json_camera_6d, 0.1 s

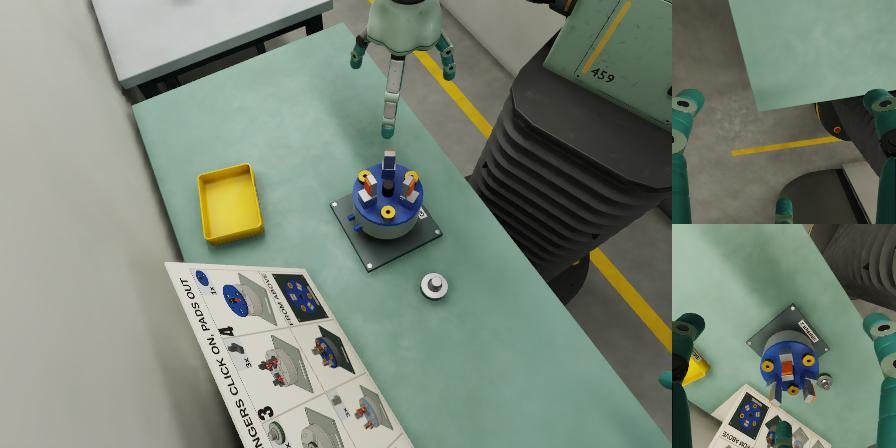R 91 -204 581, 6 43 90, 73 60 -34, 142, tips 0 -82 147, 71 41 147, -71 41 147. L 419 216 389, 6 43 90, -73 -60 34, 142, tips 0 82 147, 71 -41 147, -71 -41 147. Base. Camera 689, -6 -43 -90
{"right": {"position": [0.091, -0.204, 0.581], "rotation": [0.684, -0.673, 0.280, 0.727, 0.599, -0.336], "gripper": 0.142, "thumb": [0.000, -0.082, 0.147], "index": [0.071, 0.041, 0.147], "middle": [-0.071, 0.041, 0.147]}, "left": {"position": [0.419, 0.216, 0.389], "rotation": [-0.683, 0.674, -0.281, -0.728, -0.598, 0.335], "gripper": 0.142, "thumb": [0.000, 0.082, 0.147], "index": [0.071, -0.041, 0.147], "middle": [-0.071, -0.041, 0.147]}, "base": [0.000, 0.000, 0.000]}

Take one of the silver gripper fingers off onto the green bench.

{"right": {"position": [0.086, -0.200, 0.583], "rotation": [0.684, -0.676, 0.274, 0.727, 0.598, -0.337], "gripper": 0.142, "thumb": [0.000, -0.082, 0.147], "index": [0.071, 0.041, 0.147], "middle": [-0.071, 0.041, 0.147]}, "left": {"position": [0.415, 0.220, 0.391], "rotation": [-0.683, 0.676, -0.275, -0.727, -0.598, 0.338], "gripper": 0.142, "thumb": [0.000, 0.082, 0.147], "index": [0.071, -0.041, 0.147], "middle": [-0.071, -0.041, 0.147]}, "base": [0.000, 0.000, 0.000]}
